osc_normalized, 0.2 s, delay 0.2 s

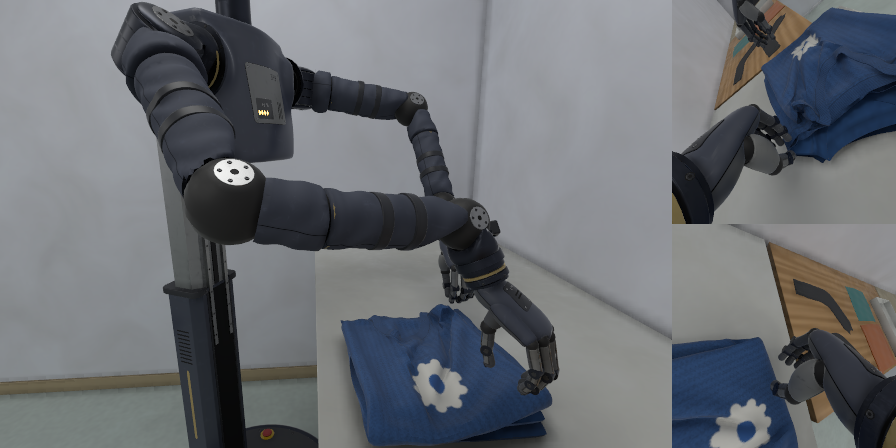R 604 -169 124, -14 5 -99, 95 -27 -14, 34, tips 15 22 124, 21 72 126, 4 71 126, -13 72 121, -27 74 109. L 506 142 87, 0 -1 -100, -50 87 -2, 15, tips 15 -32 124, 21 -61 125, 4 -62 126, -13 -62 122, -28 -65 109. Base. Camera 541 -675 447, -36 90 -23, 93 37 -2

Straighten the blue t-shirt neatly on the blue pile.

[0.043, 0.024, -0.018, 0.014, 0.041, -0.186, 0.29, 0.000, 0.000, 0.000, 0.000, 0.000, 0.000, 0.000, 0.000, 0.000, 0.000, 0.000, 0.000, 0.000, 0.000, 0.000, 0.000, 0.000, 0.000, 0.000, 0.000, 0.000, 0.69, 0.000, 0.000, 0.000, 0.000, 0.000, 0.000, 0.000, 0.000, 0.000, 0.000, 0.000, 0.000, 0.000, 0.000, 0.000, 0.000, 0.000, 0.000]
